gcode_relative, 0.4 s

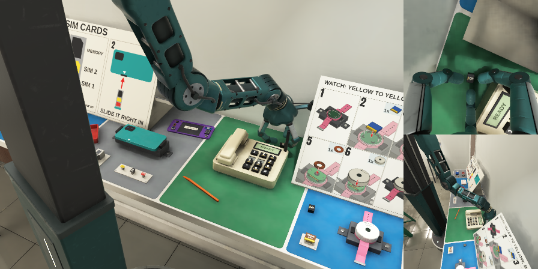R 532 -83 20, 14 -15 -98, -96 -24 -10, 30, tips 0 -23 137, 20 12 137, -20 12 137. Base. Camera -268 -554 734, 55 57 -61, 72 -69 0

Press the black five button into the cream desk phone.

G91 G1 X0.0 Y0.0 Z-5.7 A0.0 B0.0 C0.0 S30.3
